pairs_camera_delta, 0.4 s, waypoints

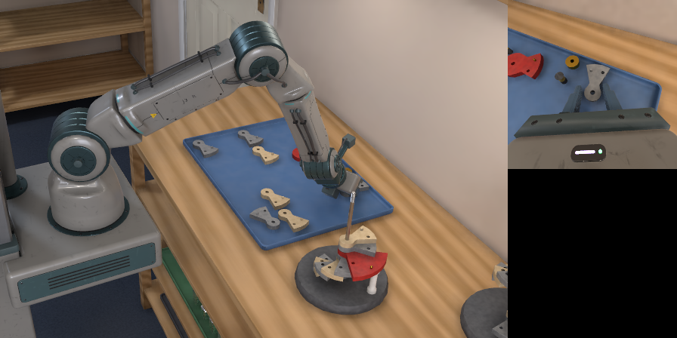R 232 48 1739, 38 27 89, 83 34 -45, 39. Base. Camera 1024, 3 -83 -56

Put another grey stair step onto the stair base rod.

position x=+0 y=+0 z=+0 rotation rx=-0.1 ry=+0.4 rz=+0.3 grip=-18 | base forward=+0 left=+0 turn_left=+0.0
